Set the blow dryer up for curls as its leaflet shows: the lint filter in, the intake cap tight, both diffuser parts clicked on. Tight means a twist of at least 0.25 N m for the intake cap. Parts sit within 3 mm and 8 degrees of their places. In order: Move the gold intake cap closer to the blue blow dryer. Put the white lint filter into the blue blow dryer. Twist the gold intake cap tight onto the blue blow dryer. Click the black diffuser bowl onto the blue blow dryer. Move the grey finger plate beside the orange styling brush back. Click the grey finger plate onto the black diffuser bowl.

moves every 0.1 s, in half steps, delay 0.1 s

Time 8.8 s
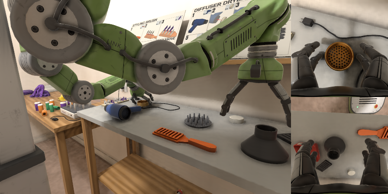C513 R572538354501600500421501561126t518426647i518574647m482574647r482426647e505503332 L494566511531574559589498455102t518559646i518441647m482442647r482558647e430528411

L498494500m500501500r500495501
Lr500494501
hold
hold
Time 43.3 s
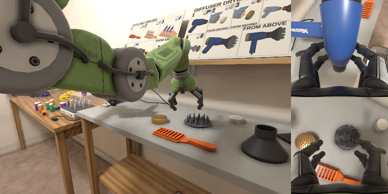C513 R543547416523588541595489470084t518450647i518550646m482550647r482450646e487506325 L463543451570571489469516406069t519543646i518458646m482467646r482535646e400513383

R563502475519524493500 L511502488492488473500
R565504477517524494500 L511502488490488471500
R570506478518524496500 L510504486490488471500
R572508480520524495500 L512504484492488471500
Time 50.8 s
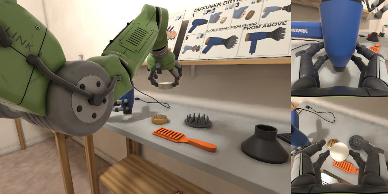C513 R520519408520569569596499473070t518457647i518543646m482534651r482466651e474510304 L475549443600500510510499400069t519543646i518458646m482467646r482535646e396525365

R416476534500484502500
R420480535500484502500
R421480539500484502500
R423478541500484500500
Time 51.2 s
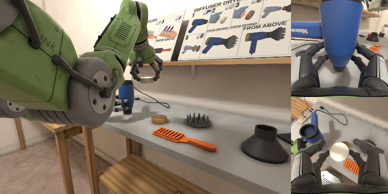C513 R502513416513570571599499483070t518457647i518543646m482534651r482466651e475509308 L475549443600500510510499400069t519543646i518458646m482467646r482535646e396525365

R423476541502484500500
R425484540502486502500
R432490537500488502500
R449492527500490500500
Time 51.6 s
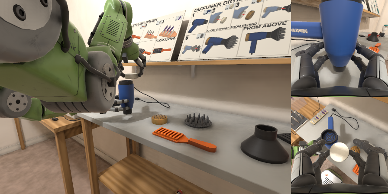C513 R486509425505570572600499494070t518457647i518543646m482534651r482466651e475507315 L475549443600500510510499400069t519543646i518458646m482467646r482535646e396525365

R466494519
R483496508502496502500
R494498501
R499498496
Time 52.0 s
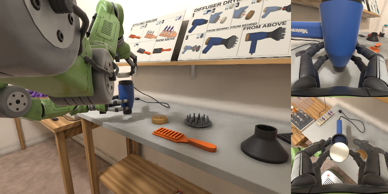C513 R475508431500570572600500500070t518457647i518543646m482534651r482466651e474506320 L475549443600500510510499400069t519543646i518458646m482467646r482535646e396525364

hold
hold
hold
R499500504
R500500512
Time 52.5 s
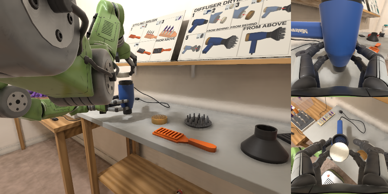C513 R475508431500569572600500500070t518457647i518543646m482534651r482466651e474506320 L475549443600500510510499400069t519543646i518458646m482467646r482535646e396525365

R501502522
R502504528
R502504530
R502506532
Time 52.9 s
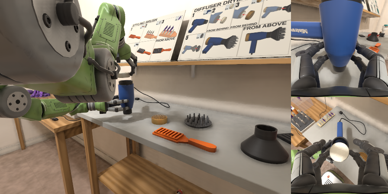C513 R475509435500569572600500500070t518457647i518543646m482534651r482466651e474505324 L475549443600500510510499400069t519543646i518458646m482467646r482535646e396525365

R504508528
R503512520
R502512512
R499510508
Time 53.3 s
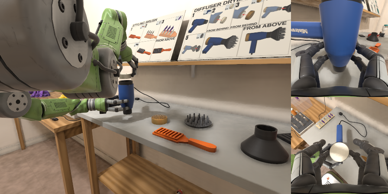C513 R476511442500570572600500500070t518457647i518543646m482534651r482466651e474505329 L475549443600500510510499400069t519543646i518458646m482467646r482535646e396525364

R498504502
hold
R499500496
hold
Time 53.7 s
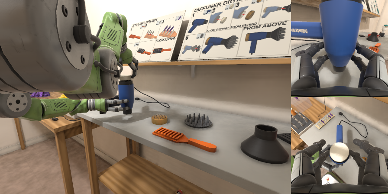C513 R476513444500569572600500500070t518457647i518543646m482534651r482466651e474505329 L475549443600500510510499400069t519543646i518458646m482467646r482535646e396525364

Re499510510 Le500506500
hold
R500498498
R498498500
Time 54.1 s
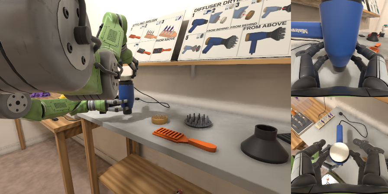C513 R476513444500569572600500500070t518457647i518543646m482534651r482466651e474506330 L475549443600500510510499400069t519543646i518458646m482467646r482535646e396525364

R498498500
R500500498
R500502498 Li501542487m501540485r501459484
R500502498
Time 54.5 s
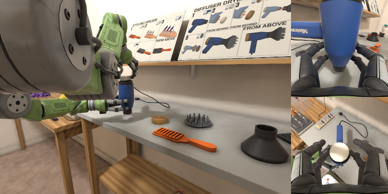C513 R476513444500569572600500500070t518457647i518543646m482534651r482466651e474506330 L475549443600500510510499400069t519543646i518458646m482467646r482535646e396525364

R500502498
R499504496
R499504496
hold
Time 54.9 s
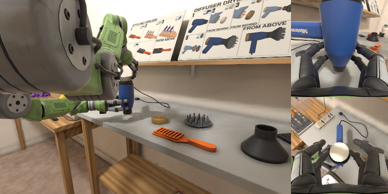C513 R476514444500569572600500500070t518457647i518543646m482534651r482466651e474506330 L475549443600500510510499400069t519543646i518458646m482467646r482535646e396525364

R500500498
R500500498
R499502496
hold
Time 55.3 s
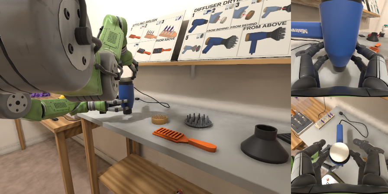C513 R476514444500569572600500500070t518457647i518543646m482534651r482466651e474506330 L475549443600500510510499400069t519543646i518458646m482467646r482535646e396525364

R501502496
R501504496
hold
hold
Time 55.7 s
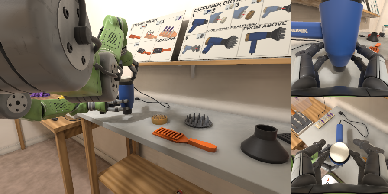C513 R476515444500569572600500500070t518457647i518543646m482533651r482466651e474507329 L475550443600500510510499400069t519543646i518458646m482467646r482535646e396525364

hold
Rm500495500r500505500
Rm500499500r500501500
Rt500499500i500501500m500501500r500499500
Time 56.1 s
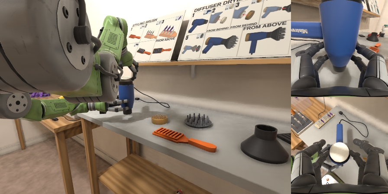C513 R476515444500569572600500500070t518457647i518543646m482534651r482465651e474507329 L475550443600500510510499400069t519543646i518458646m482467646r482535646e396525364

Rt500498500i500502500m500502500r500498500
Rt500497500i500503500m500502499r500498499
Rt500496500i500504500m500503499r500497499
Rt500492500i500508500m500508498r500492497
Rt500494500i500506500m500509497r500489496
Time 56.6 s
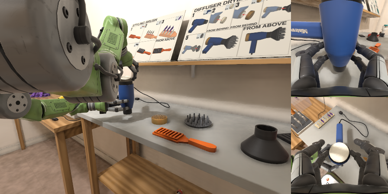C513 R476516444500569572600500500076t518454647i518546646m482536650r482463650e474507329 L475549443600500510510499400069t519543646i518458646m482467646r482535646e396525364

Rt500498500i500503500m500510497r500489497
Rt500502500i500499500m500506498r500495499
Rt500504500i500497500m500503499r500499500
Rt500504499i500495500m500500499r500502500
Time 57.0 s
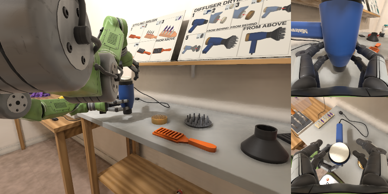C513 R476516444500569572600500500085t518449647i518551646m482546647r482452647e474507329 L475549443600500510510499400069t519543646i518458646m482467646r482535646e396525364

Rt500503500m500499500
Ri500498500
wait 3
R499498496
hold
hold
R500482498497494496500t500504500i500494500m500495500r500505500
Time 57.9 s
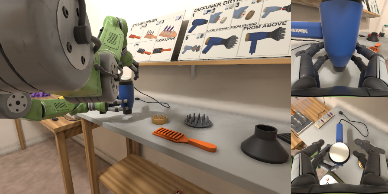C513 R476515444500569572600500500077t518454647i518546646m482546647r482453647e474507329 L475549443600500510510499400069t519543646i518458646m482467646r482535646e396525364

R500468498493488495500t500510500i500488500m500489500r500511500
R500464500489482491500t500510500i500488500m500488500r500512500
R500470500486476490500t500511500i500488500m500488500r500512500e507472537
R500482498485472490500t500512500i500488500m500488500r500512500e509474537
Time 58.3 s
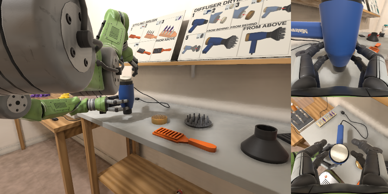C513 R476511444497573569600496508059t518462647i518537646m482537647r482462647e475503333 L475549443600500510510499400069t519543646i518458646m482467646r482535646e396525364

R499492496484470488500t500512500i500488500m500488500r500512500e509476535
R499496496484470488500t500513500i500488500m500487500r500512500
R499498496484470488500t500512500i500489500m500488500r500512500
R499498496484470488500t500508497i500490497m500489497r500510497
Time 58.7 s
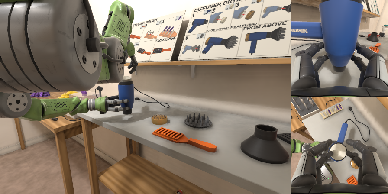C513 R476509444490580559595490530030t518477647i518523647m482523647r482476647e476498340 L475550443600500510510499400069t519543646i518458646m482467646r482535646e396525364

R499498496484470488500t500502500i500499500m500498500r500502500
R499498496482470488500t500503499i500497499m500496499r500504499
R499498496482470486500t500512496i500485495m500484494r500516494
R499498496484472486500t500500501i500500501m500500501r500500501
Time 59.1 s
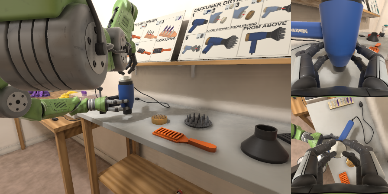C513 R475509444486588546585487551016t518485646i518516646m482515646r482484646e477492347 L475549443600500510510499400069t519543646i518458646m482467646r482535646e396525364

R499500496484472488500t500502500i500496499m500496499r500504499
R500498498484470488500t500494502i500507503m500508503r500493503
R500498498484470488500
R500500500484470488500
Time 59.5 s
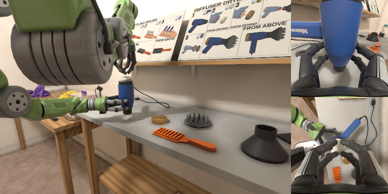C513 R475510444486594532570486570007t518488646i518511645m482510645r482490645e478485353 L475549443600500510510499400069t519543646i518458646m482467646r482535646e396525364

R500504500484470488500
R498504498484470488500
R498504498484472486500
R498504498484472486500
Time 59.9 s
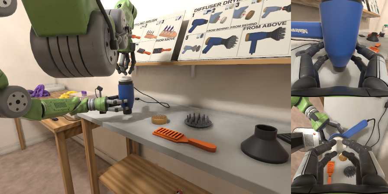C513 R475511444489598518552490585013t518485646i518515646m482515647r482485646e477479360 L475549443600500510510499400069t519543646i518458646m482467646r482535646e396525364

R499506496484470488500
R499506496486472490500
R500504498489476491500
R500502498491482493500
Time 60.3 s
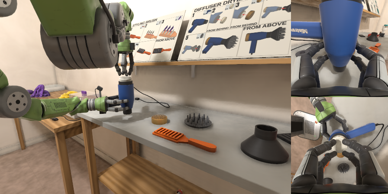C513 R475512444496600505532497595014t518485646i518515646m482515647r482485646e475474366 L474549443600500510510499400069t519543646i518458646m482467646r482535646e396525364

R500502498493488493500
R499500496497494496500
R499498496
hold
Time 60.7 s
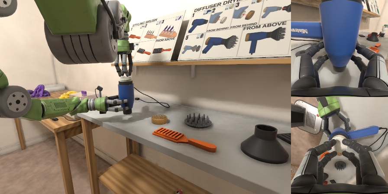C513 R475513444500600499522501597014t518485646i518515646m482515647r482485646e474472369 L475549443600500510510499400069t519543646i518458646m482467646r482535646e396525364

hold
R499502496
R499506496
R499508496
R501508496
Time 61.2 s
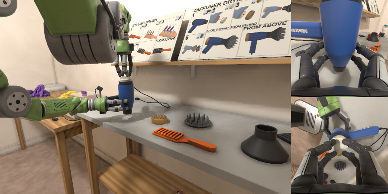C513 R475514444500600499522501597013t518485646i518515646m482515647r482485646e474472368 L475550443600500510510499400069t519543646i518458646m482467646r482535646e396525364

R501510494
R501506496
R501506496 Lt500472494i501542488m501540486r501459485
R501506496e500510502
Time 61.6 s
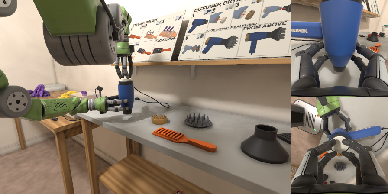C513 R475516444500600499522501597014t518485646i518515646m482515647r482485646e474474368 L475549443600500510510499400069t519543646i518458646m482467646r482535646e396525364

R499506496e501512504 Le500502500
R497504496 Li501542487m501540485r501459484
R498502498
R499504496
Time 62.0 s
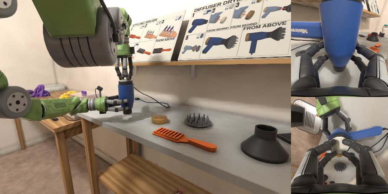C513 R475517444500600499522501597014t518485646i518515646m482515647r482485646e474476368 L475549443600500510510499400069t519543646i518458646m482467646r482535646e396525364

R499504496
R499506496
R499508496
R501510494t501500501
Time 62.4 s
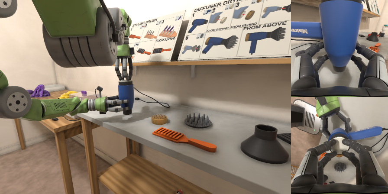C513 R475518444500600499522500597014t518485646i518515646m482515647r482485646e474476368 L474550443600500510510499400069t519543646i518458646m482466646r482535646e396525364

R501510494r500500501
R499510494
R499512496t500499501m500501500
Rr500499501
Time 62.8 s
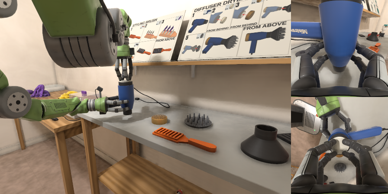C513 R475518444500600500522500597013t519486646i518515646m482515647r482486646e474476368 L475550443600500510510498400069t518543646i518458646m482466646r482535646e396525364

hold
hold
R499500494500492500500t500492501i500506500m500505500r500493501
R499490494500484500500t500485500i500511500m500511500r500485500
R499480496500476498500t500477500i500516500m500517500r500478500
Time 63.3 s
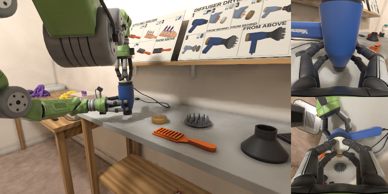C513 R475518444500600499522501598014t518486647i518515646m482515646r482485646e474476369 L475550443600500510510498400069t518543646i518458646m482466646r482535646e396525364

R501476496500468498500t500474499i500518501m500523500r500472499
R507480495500464500500t500483499i500518500m500519500r500480499
R513492492500462500500t500488500i500518500m500517500r500486500
R523500489500462500500t500493501i500514500m500512500r500492501
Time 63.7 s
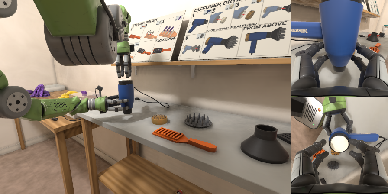C513 R475514444501600499499501600063t518456646i518536647m482538647r482458646e474474369 L474549443600500510510499400069t519543646i518458646m482467646r482535646e396525364

R532502486500462500500i500509500e515506492
R540502484500462500500t500499500e519498489 Le500504502
R542504484500462500500m500501500
R544504484500462500500
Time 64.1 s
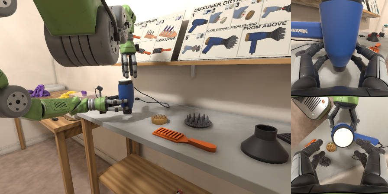C513 R481515442501600499471501596084t519450647i518549647m482550647r482450647e477475367 L475549443600500510510499400069t519543646i518458646m482467646r482535646e396525364

R546502484500462500500e523504493
R548504483500462500500e523500493
R546504484500462500500e521504491
R542506484500462500500e519506493
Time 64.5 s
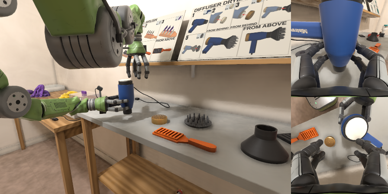C513 R491516439501600499445501584083t518450647i518550647m482550647r482450647e482476365 L475549443600500510510499400069t519543646i518458646m482467646r482535646e396525364

R537506487500462500500e517504494
R533510487500462500500e516508496
R529512488500462500500e514508496
R527514488500462500500e511508492
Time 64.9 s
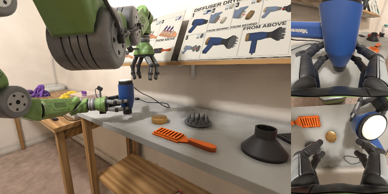C513 R498518437501600500426501568083t518450647i518550647m482550647r482450647e485478364 L475549443600500510510499400069t519543646i518458646m482467646r482535646e396525364

R527518488500462500500e511510492
R527522488500462500500e511514492
R525524489502462498500
R523526489502462498500
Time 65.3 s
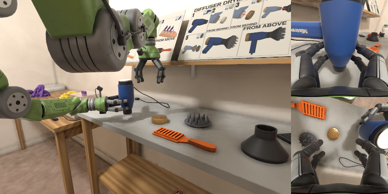C513 R504521435501600500410501545083t518450647i518550647m482550647r482450647e488480362 L475549443600500510510499400069t519543646i518458646m482467646r482535646e396525364

R522528487500462500500
R521528489500462500500
R519528489500462500500
R517528492500462500500
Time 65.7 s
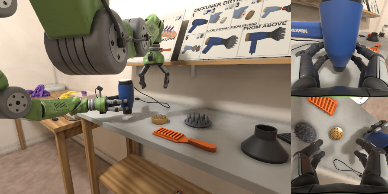C513 R510528433501600500401501514083t519450647i518550647m482550647r482450647e490486361 L475549443600500510510499400069t519543646i518458646m482467646r482535646e396525364

R513532494500462500500
R509534495502462500500
R507532495502462500500
R505530495500462500500
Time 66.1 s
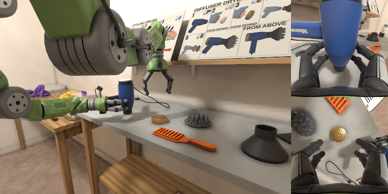C513 R513534432500600500401500489083t518450647i518550647m482550647r482450647e491492361 L475549443600500510510499400069t519543646i518458646m482467646r482535646e396525364

R503530495500462500500
R501528496502462500500
R501526496502462498500
R499526496500462498500
